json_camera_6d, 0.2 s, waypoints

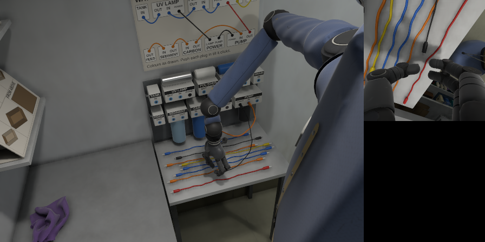R 165 238 1468, 10 79 61, 62 42 -66, 18, tips 0 -21 159, 15 19 161, -15 19 161. Base. Camera 1883, -9 -79 -61
{"arm": {"position": [0.165, 0.238, 1.468], "rotation": [0.775, -0.444, 0.450, 0.624, 0.424, -0.656], "gripper": 0.018, "thumb": [0.000, -0.021, 0.159], "index": [0.015, 0.019, 0.161], "middle": [-0.015, 0.019, 0.161]}, "base": [0.000, 0.000, 0.000]}

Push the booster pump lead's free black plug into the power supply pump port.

{"arm": {"position": [0.165, 0.239, 1.469], "rotation": [0.775, -0.444, 0.450, 0.624, 0.424, -0.657], "gripper": 0.018, "thumb": [0.000, -0.021, 0.159], "index": [0.015, 0.019, 0.160], "middle": [-0.015, 0.020, 0.160]}, "base": [0.000, 0.000, 0.000]}
